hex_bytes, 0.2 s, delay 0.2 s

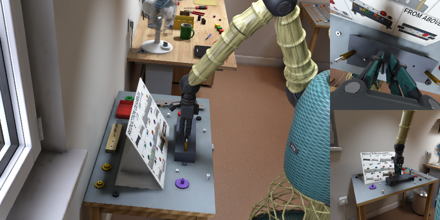R 157 1028 1394, 0 100 0, 6 0 100, 18. Camera 1123, 4 55 83, 100 -7 0

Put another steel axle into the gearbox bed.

8887F0639803803757CDA
